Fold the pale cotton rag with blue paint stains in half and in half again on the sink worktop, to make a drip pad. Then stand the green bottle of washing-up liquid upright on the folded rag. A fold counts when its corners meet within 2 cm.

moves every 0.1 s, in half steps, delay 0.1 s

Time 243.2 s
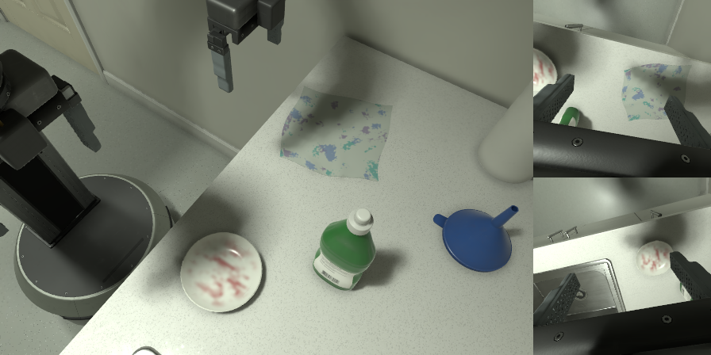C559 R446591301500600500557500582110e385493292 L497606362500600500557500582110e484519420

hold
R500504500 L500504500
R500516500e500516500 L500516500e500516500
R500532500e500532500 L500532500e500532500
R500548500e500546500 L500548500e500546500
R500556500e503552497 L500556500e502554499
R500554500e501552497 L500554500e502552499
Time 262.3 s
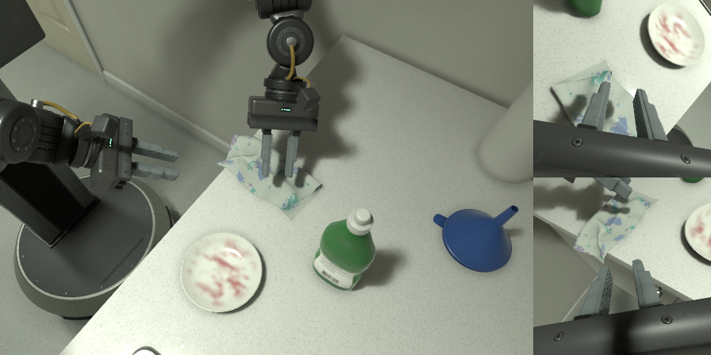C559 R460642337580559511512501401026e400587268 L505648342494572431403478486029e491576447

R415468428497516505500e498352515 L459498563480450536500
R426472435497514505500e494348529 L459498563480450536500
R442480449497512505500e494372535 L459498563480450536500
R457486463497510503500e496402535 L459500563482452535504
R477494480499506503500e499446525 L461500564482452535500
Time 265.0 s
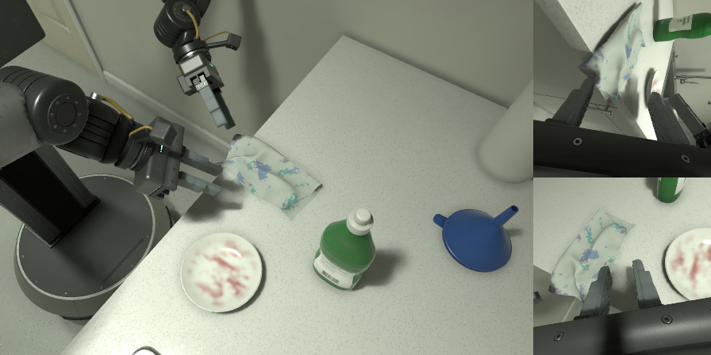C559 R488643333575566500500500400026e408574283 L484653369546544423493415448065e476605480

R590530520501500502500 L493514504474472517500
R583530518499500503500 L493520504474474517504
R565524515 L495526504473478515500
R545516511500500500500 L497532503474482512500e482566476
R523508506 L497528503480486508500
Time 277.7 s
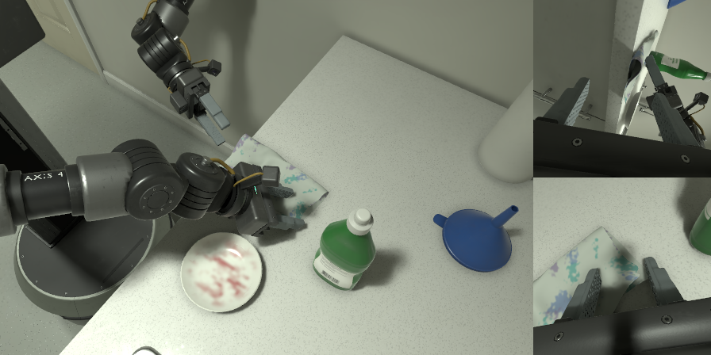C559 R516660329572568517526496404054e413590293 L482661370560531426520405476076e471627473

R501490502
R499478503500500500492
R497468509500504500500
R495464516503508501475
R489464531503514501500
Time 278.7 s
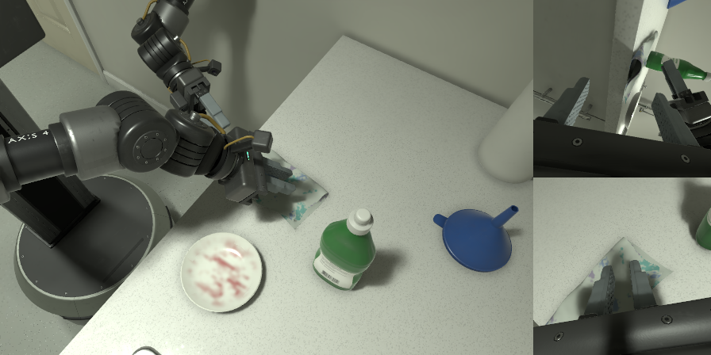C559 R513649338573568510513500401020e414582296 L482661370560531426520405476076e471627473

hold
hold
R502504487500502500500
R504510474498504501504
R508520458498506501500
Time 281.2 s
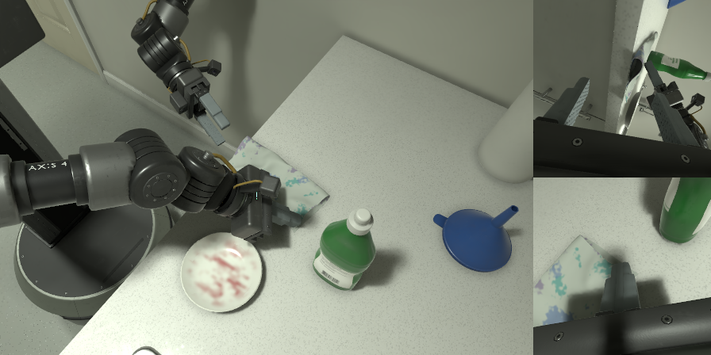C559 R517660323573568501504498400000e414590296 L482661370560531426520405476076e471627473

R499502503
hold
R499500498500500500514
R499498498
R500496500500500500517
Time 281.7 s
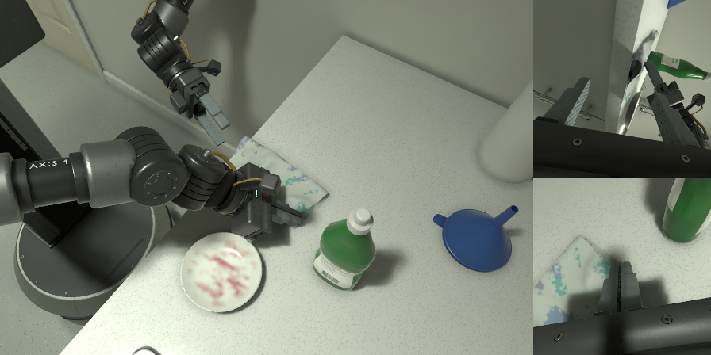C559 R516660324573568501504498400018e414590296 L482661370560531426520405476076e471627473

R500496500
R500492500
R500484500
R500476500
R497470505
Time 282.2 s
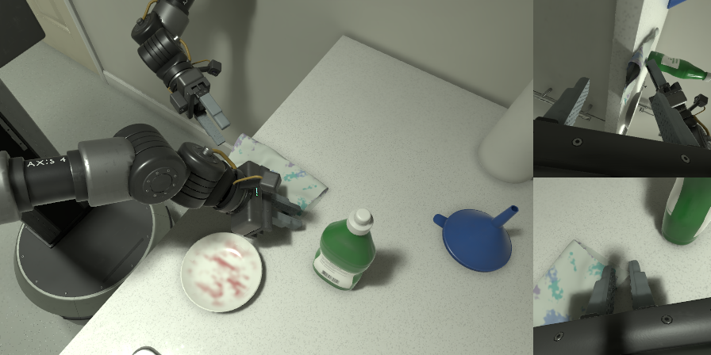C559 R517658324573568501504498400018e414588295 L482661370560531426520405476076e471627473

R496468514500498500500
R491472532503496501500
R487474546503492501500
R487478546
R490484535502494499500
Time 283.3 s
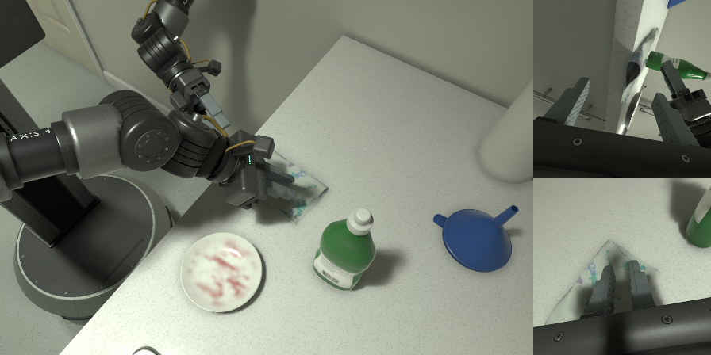C559 R514650334573568506509500400018e414583296 L482661370560531426520405476076e471627473

R493506504500512500503
R488510510499522498500
R485512513501530497505
R481516519501536497500
R476518518501540497500
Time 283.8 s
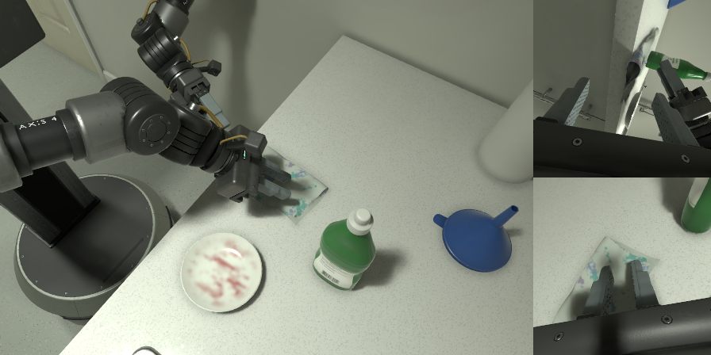C559 R510653336573567491487501401023e415585301 L482661370560531426520405476076e471627473

R476518518499540496500
R478516515499538496503
R483514514499530498500e508532548
R488512508499522498500e501540531
R492516502500512500500e498536515
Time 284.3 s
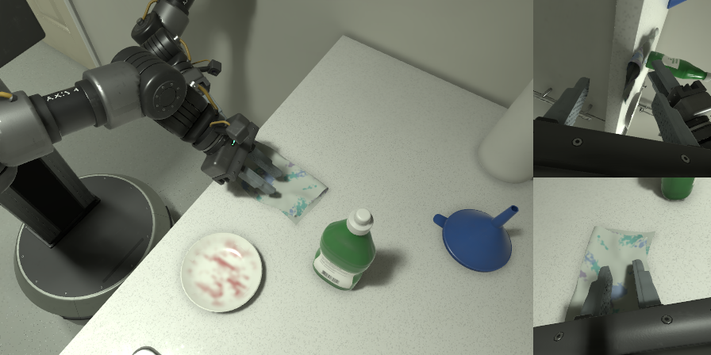C559 R507656340571566473464501407026e417592313 L482661370560531426520405476076e471627473

R494522500500506500500e497530505
R498522501
R500520500
R500514500
R498506501
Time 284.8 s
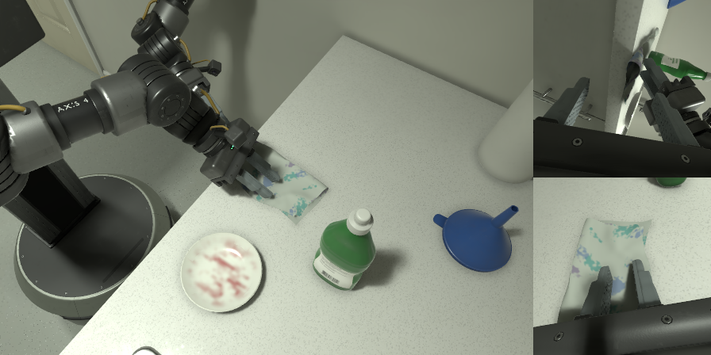C559 R506660339570566471461501408026e417597314 L482661370560531426520405476076e471627473

R495502504
R492502507
R490502507
R490502507500500500494
R492502502
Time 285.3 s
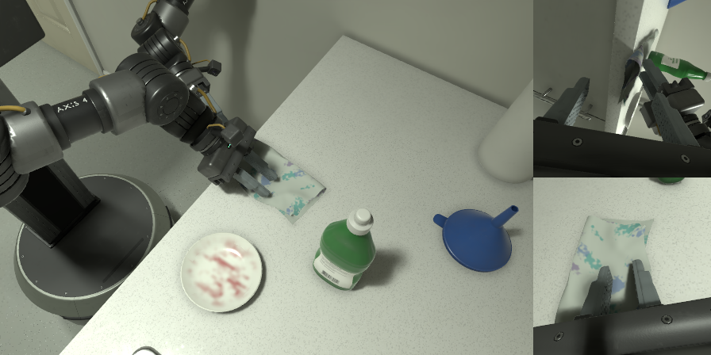C559 R504660341570565471461501408026e417597313 L482661370560531426520405476076e471627473

R493502498501500502490
R496502493501500502490
R498502492501500502497
R498502494500500500500
R499502496
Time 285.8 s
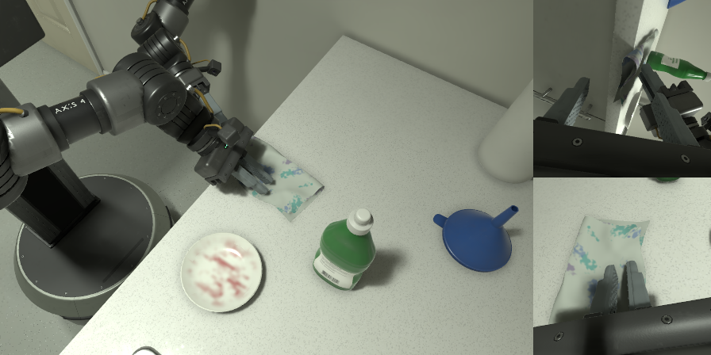C559 R503661340570566471461501408013e417597312 L482661370560531426520405476076e471627473

R499500498492500502500e500512506
R501498502485498507500e495540516
R502496506481498508500e489566518
R500496500481500508500e485572513
R498486494487502506500e488550508
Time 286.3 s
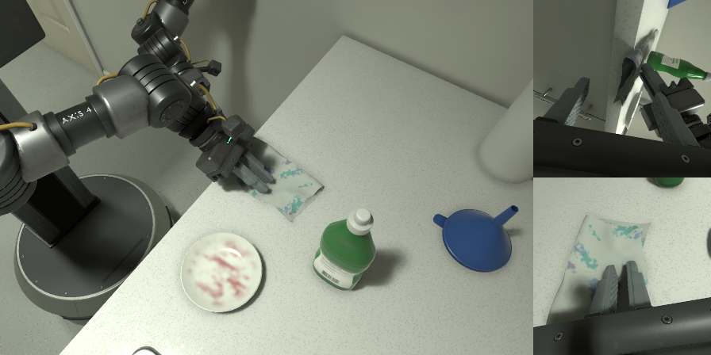C559 R504660341567565465462489408013e415607315 L482661370560531426520405476076e471627473

R498476494
R501468497498498501500
R506470500502496499500
R513470500506488498500
R517470501512482498500
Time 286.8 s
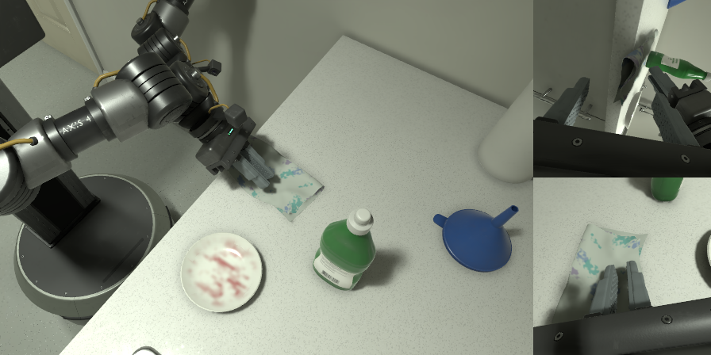C559 R504654340567566466464488407013e415608313 L482661370560531426520405476076e471627473

R523468499516476499500
R523468501518474499500
R519474500515478500500
R513480502510484499500
R507490502
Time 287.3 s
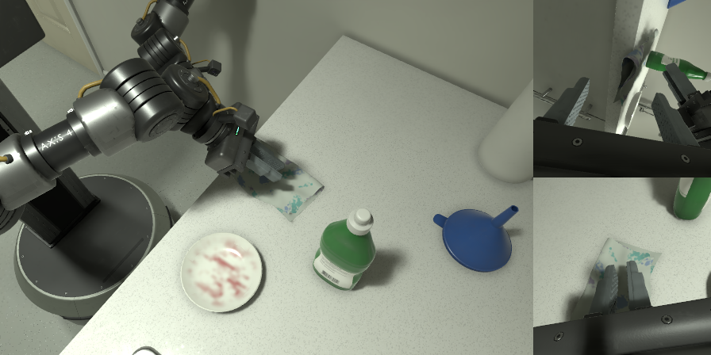C559 R509647340572568486481499402013e414603304 L482661370560531426520405476076e471627473

R503496501502496499500
R500498500
hold
hold
R496506499500506500503
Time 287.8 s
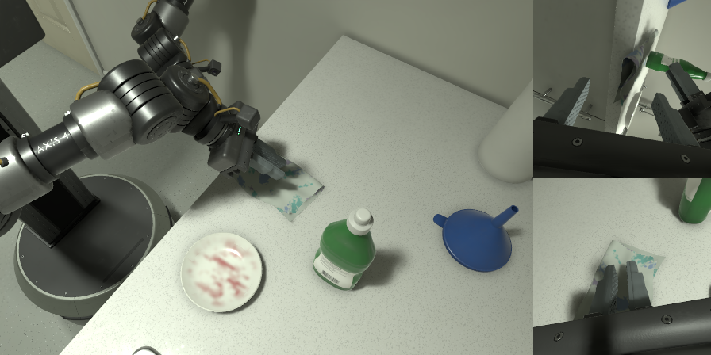C559 R510647340572568488483500401013e414603303 L482661370560531426520405476076e471627473

R492514502499510498508
R487526504501516497500
R481534506501522496504
R479538506501526496500
R481534508499524496500
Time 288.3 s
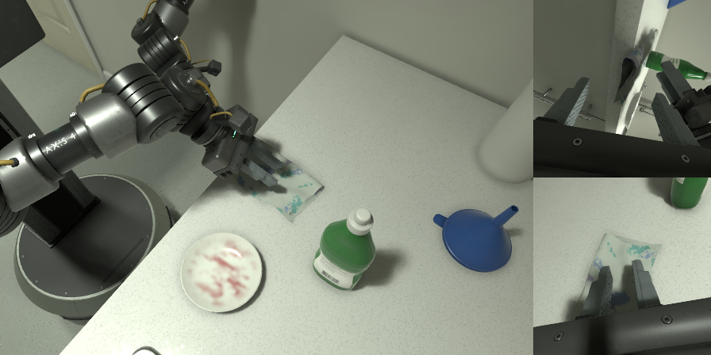C559 R506654341571566476467501405025e414608307 L482661370560531426520405476076e471627473

R487528504499518498500
R490524503499512498500
R496520499
R498520501
R498518501
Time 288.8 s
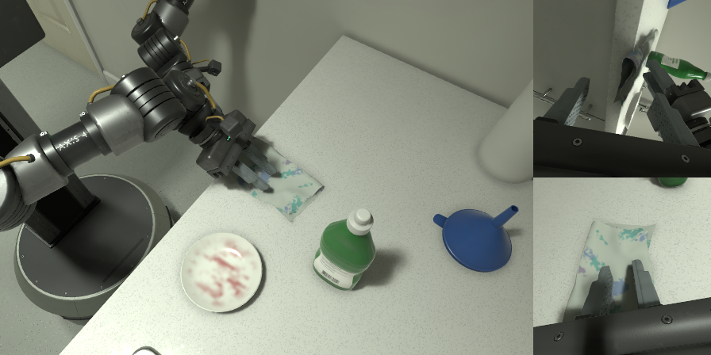C559 R504659342570566471461501408025e413612310 L482661370560531426520405476076e471627473

R498518501
hold
hold
hold
R500504500500500500495
hold
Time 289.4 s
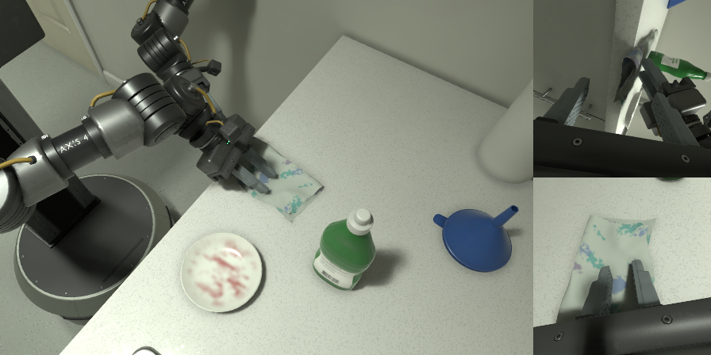C559 R504661342570565471461501408025e413613310 L482661370560531426520405476076e471627473

R500504500500500500495
hold
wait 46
R500504500501500502492
hold
hold
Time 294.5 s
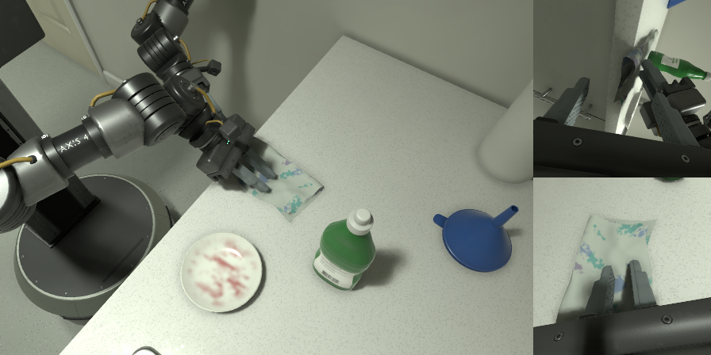C559 R504661342570565470460501408020e413613310 L482661370560531426520405476076e471627473

hold
hold
hold
R500504500503498501494
R500504500503498501494
hold
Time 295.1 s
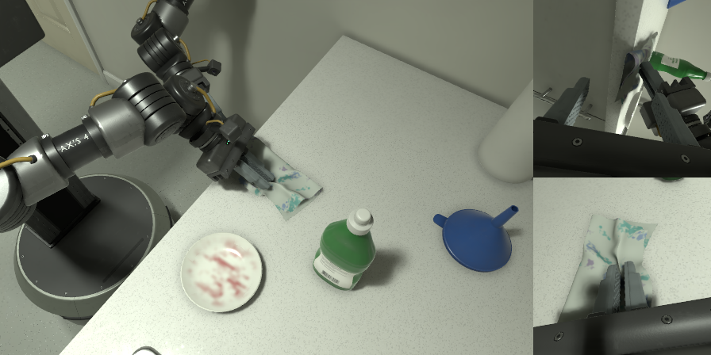C559 R504661342570565471461501408007e413613310 L482661370560531426520405476076e471627473

R502504499500500500500
hold
hold
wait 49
R500502500
R500496500
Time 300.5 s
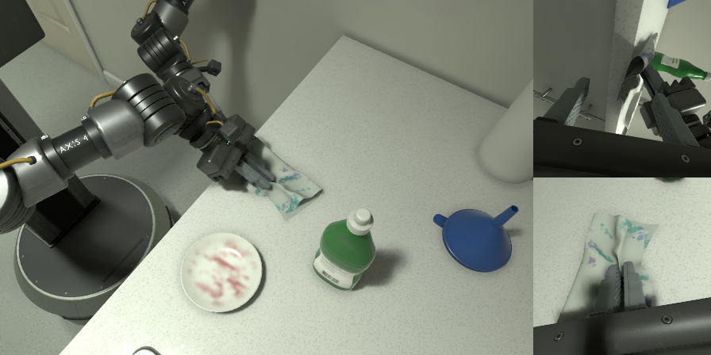C559 R504661342570565471461501408005e413613310 L482661370560531426520405476076e471627473

R500486500
R500474500498500501495
R498464501
R498464501
R499468498
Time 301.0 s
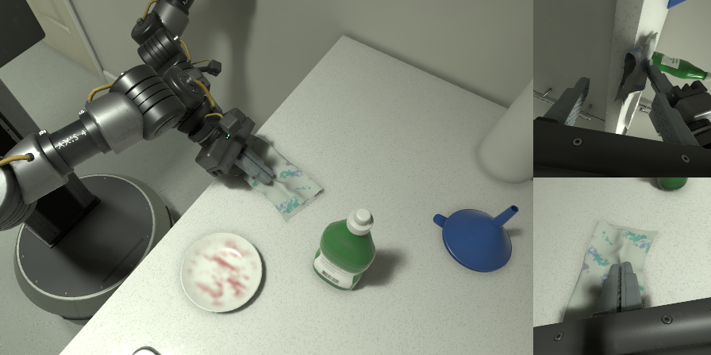C559 R504655342570565471461501408001e413611310 L482661370560531426520405476076e471627473

R502480499
R500490500499500503500
R500496500
R500498500500500500500
hold
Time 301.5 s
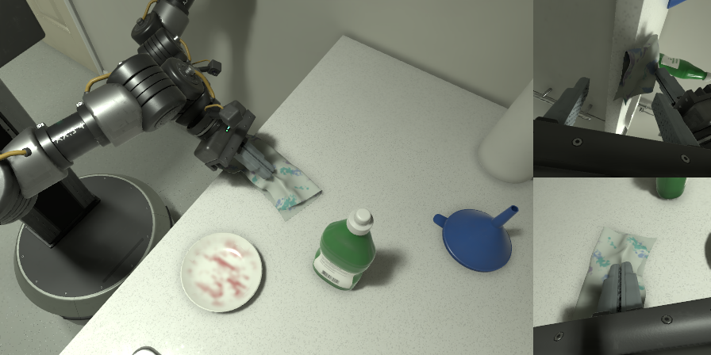C559 R504652342569566471461500408001e414609311 L482661370560531426520405476076e471627473

hold
R499510498498500501500
R497522499
R497530499496500501500
R497530499
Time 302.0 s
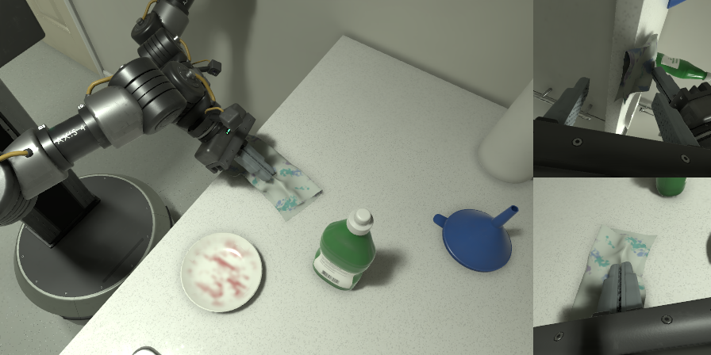C559 R504656342569565469461498408001e414611311 L482661370560531426520405476076e471627473

R499526498
R499522498
R499516498
R497514499498500501512
R496508495
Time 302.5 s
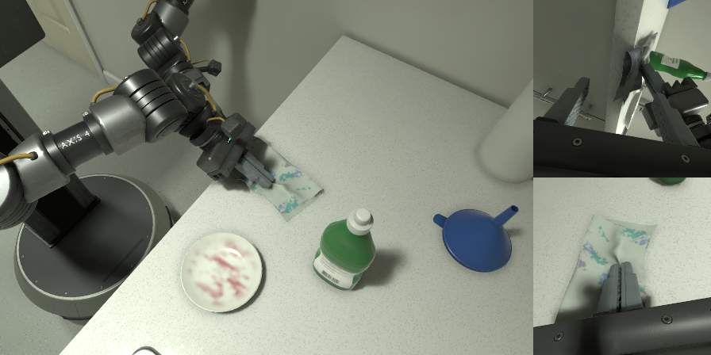C559 R504660342569565469461498408001e413612311 L482661370560531426520405476076e471627473

R495504491500500500522
R494502487
R494502487501500502510
R496502487
R496502489
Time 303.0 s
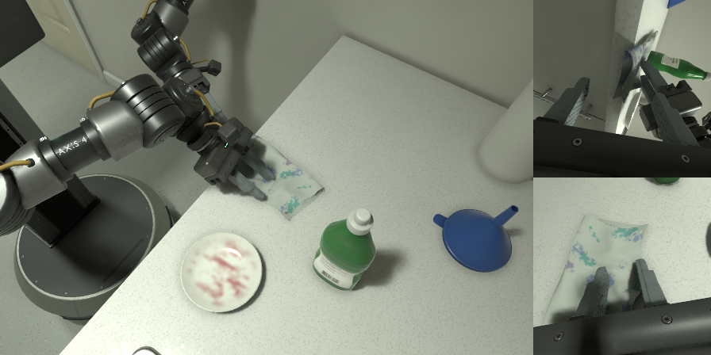C559 R503661339569566469461497408034e413613309 L482661370560531426520405476076e471627473

R497502490500500500500
hold
R499494498500496500500
R500484500503490501500
R503472501504484501500
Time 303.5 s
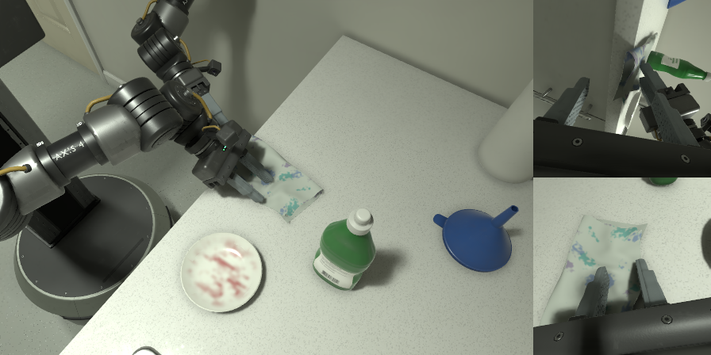C559 R503659338570566471464498407034e412612306 L482661370560531426520405476076e471627473

R503466501505480503491
R508462498503476503500
R513458496503472501489
R517460493501470502500
R516462491501472502496
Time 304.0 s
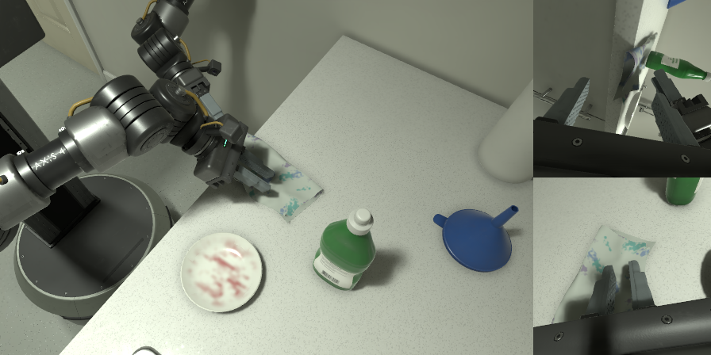C559 R505651338573567487483500401017e412606297 L482661370560531426520405476076e471627473

R512470492501478502500
R509480495501484502500
hold
R502496499
hold
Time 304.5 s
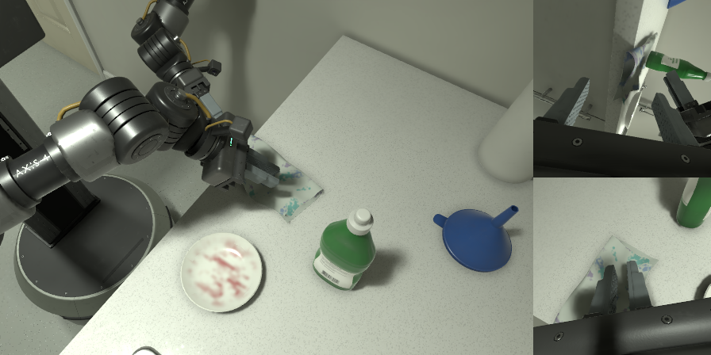C559 R507646337573568496495500400013e412603294 L482661370560531426520405476076e471627473

hold
R505508488500496500503
R511518474499494498508
R520532456499490498500
R524538449499488498504
R524538449500488500500
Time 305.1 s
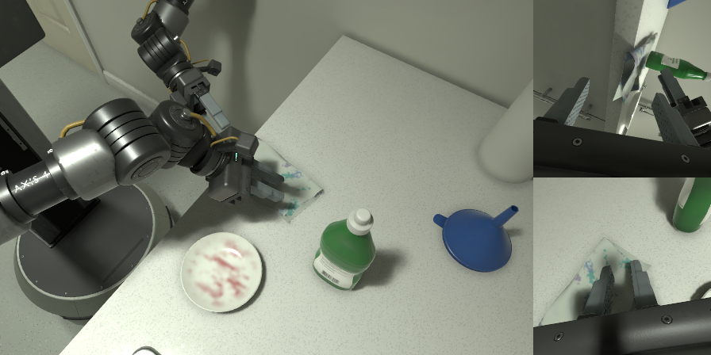C559 R510651330573568500500499400026e410604290 L482661370560531426520405476076e471627473

R521536454498490501500
R515532468
R508528485499496498500
R501524496
R499522498500498500494
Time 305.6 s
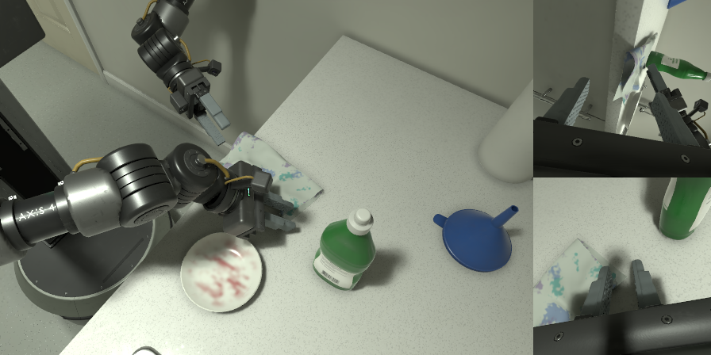C559 R514659323573568503506498400026e408607288 L482661370560531426520405476076e471627473

R499514503500500500500
R500506506500500500487
R499502509
R499502509500500500487
R499502511
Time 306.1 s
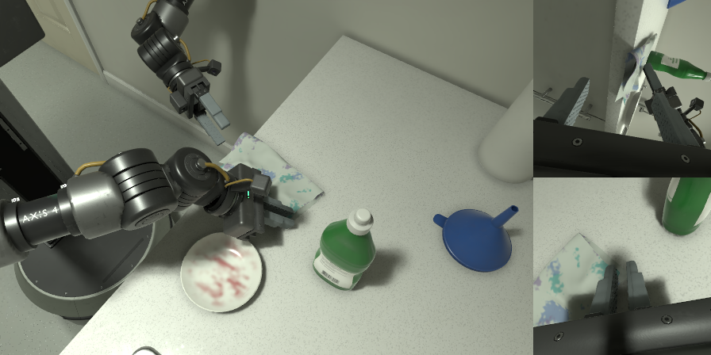C559 R513660325574568503506499400000e408608289 L482661370560531426520405476076e471627473

R500502508
R499502509
R498502507
hold
hold
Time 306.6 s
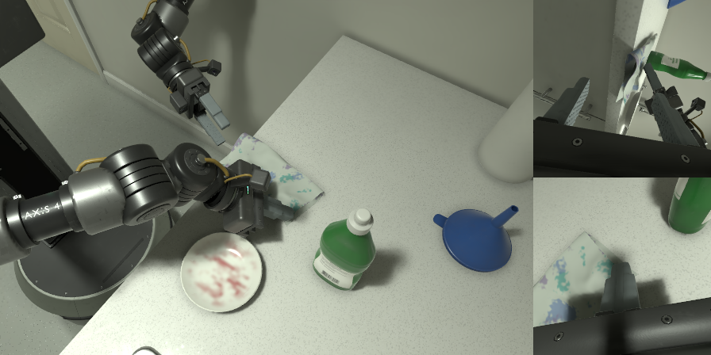C559 R513660326574567503506498400000e409608289 L482661370560531426520405476076e471627473

hold
R500496508499500503513
R499490517
R499492530499502503500
R498498534
R498508528
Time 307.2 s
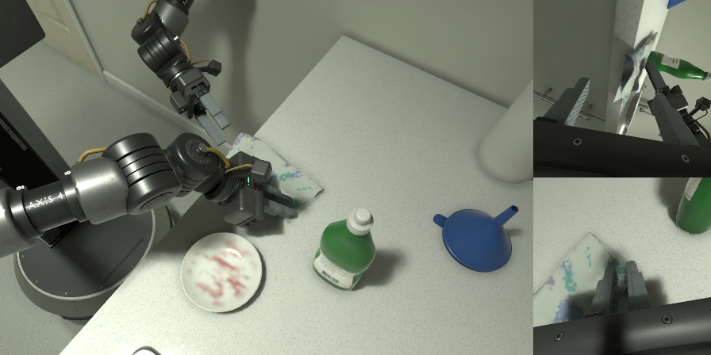C559 R513660332573568502505498400013e410607293 L482661370560531426520405476076e471627473

R499514511500500500508
R499512498
R500506492500500500508
R501506489
R501506489501500502508
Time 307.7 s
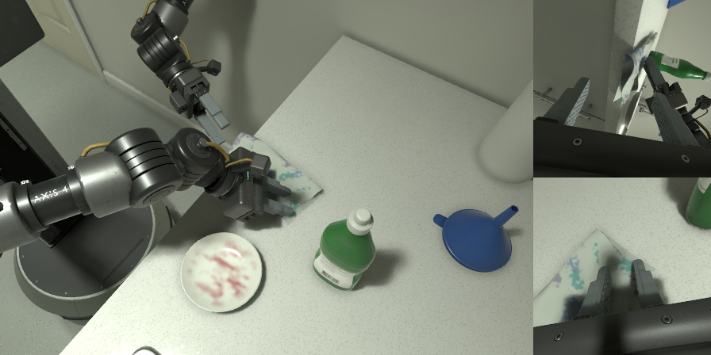C559 R513661332573568502505498400028e410608294 L482661370560531426520405476076e471627473

R500506487
R500506487501500502508
R500506485
R500506487
R501506489
